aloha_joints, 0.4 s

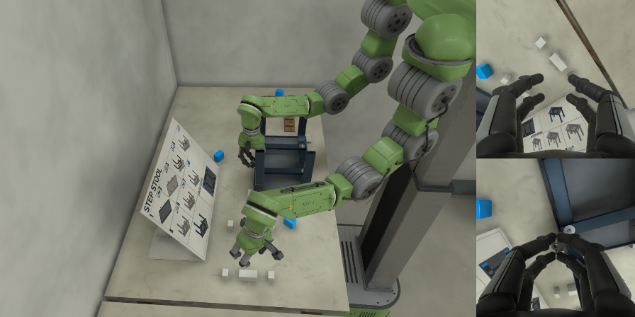R joints -25 1 42 62 132 132 -9, 488 -8 949, 0 0 -100, -97 25 0, 0, tips 18 -5 146, 18 9 146, -18 7 146, -18 -6 146. L joints 33 -9 60 60 61 -137 -111, 468 403 1003, 13 -11 -99, 67 74 0, 37, tips 18 26 146, 18 -27 146, -18 -26 146, -18 27 146. Torso joints 840. Base. Camera 425 891 1874, 9 -70 -71, -100 -9 -4
[0.583, -0.166, 1.042, 1.045, 1.073, -2.385, -1.931, 0.29, 0.018, 0.026, 0.146, 0.018, -0.027, 0.146, -0.018, -0.026, 0.146, -0.018, 0.027, 0.146, -0.437, 0.017, 0.732, 1.075, 2.296, 2.303, -0.156, 0.00, 0.018, -0.005, 0.146, 0.018, 0.009, 0.146, -0.018, 0.007, 0.146, -0.018, -0.006, 0.146, 0.840, 0.000, 0.000, 0.000]

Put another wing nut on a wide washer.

[0.583, -0.166, 1.042, 1.045, 1.073, -2.385, -1.931, 0.29, 0.018, 0.026, 0.146, 0.018, -0.027, 0.146, -0.018, -0.026, 0.146, -0.018, 0.027, 0.146, -0.443, -0.008, 0.734, 1.096, 2.298, 2.299, -0.149, 0.00, 0.018, 0.006, 0.141, 0.018, -0.007, 0.137, -0.018, -0.011, 0.137, -0.018, 0.012, 0.137, 0.840, 0.000, 0.000, 0.000]
